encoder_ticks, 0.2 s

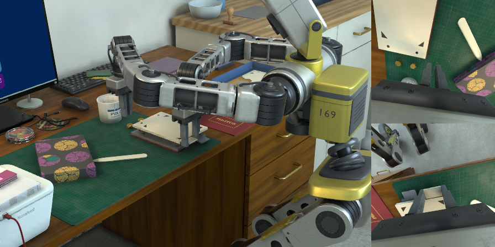R joints 91 -10 -90 87 -89 90 105, 327 137 42, 0 0 -100, 15 99 0, 39. L joints 97 28 -90 72 95 -96 -145, 540 161 96, 0 0 -100, 15 99 0, 10. Torso joints 230. Base. Camera -524 1561 843, 47 -78 -41, -86 -52 -1
3085,1935,1026,3036,1033,3074,3245,39,3150,2368,1029,2865,3124,961,403,10,230,0,0,2048

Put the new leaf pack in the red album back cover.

3081,1937,1019,3026,1025,3069,3234,29,3150,2368,1029,2865,3124,961,403,10,230,0,0,2048
